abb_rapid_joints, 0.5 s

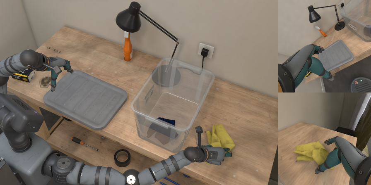R joints 79 74 -55 39 69 -49 48, 496 -689 940, 61 11 -78, 26 -96 6, 96, tips 15 -12 123, 23 104 125, 6 106 125, -10 40 66, -21 39 60. L joints 150 5 -74 62 104 -115 64, 324 -27 1239, 0 0 -100, -100 0 0, 96, tips 15 12 123, 21 -106 124, 4 -106 125, -13 -107 122, -28 -104 102. Torso joints 595. Camera -284 -702 2134, 58 30 -75, 46 -89 0
T_ROB_R: MoveAbsJ [79.4,73.8,-54.9,38.7,69.4,-48.7,48.4], vmax, fine, tool0;
T_ROB_R: g_MoveTo 96.0;
T_ROB_R: Set_thumb [15.1,-12.4,122.9];
T_ROB_R: Set_index [23.4,104.4,124.8];
T_ROB_R: Set_middle [6.3,106.0,125.5];
T_ROB_R: Set_ring [-9.8,40.5,66.0];
T_ROB_R: Set_little [-21.4,39.4,59.7];
T_ROB_L: MoveAbsJ [150.2,4.9,-74.4,62.5,104.0,-115.3,64.0], vmax, fine, tool0;
T_ROB_L: g_MoveTo 96.0;
T_ROB_L: Set_thumb [15.0,12.0,123.1];
T_ROB_L: Set_index [21.1,-105.6,124.2];
T_ROB_L: Set_middle [4.0,-106.2,125.3];
T_ROB_L: Set_ring [-12.6,-106.9,121.5];
T_ROB_L: Set_little [-28.1,-104.4,102.2];
Set_torso [595.2];

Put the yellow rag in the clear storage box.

T_ROB_R: MoveAbsJ [80.3,71.0,-55.4,35.6,65.9,-46.7,50.6], vmax, fine, tool0;
T_ROB_R: Set_thumb [15.1,-10.4,123.9];
T_ROB_R: Set_index [23.5,102.4,125.8];
T_ROB_R: Set_middle [5.7,105.5,125.3];
T_ROB_R: Set_ring [-9.8,40.2,65.6];
T_ROB_R: Set_little [-20.8,39.6,59.1];
T_ROB_L: MoveAbsJ [150.2,4.8,-74.4,62.4,104.0,-115.4,64.0], vmax, fine, tool0;
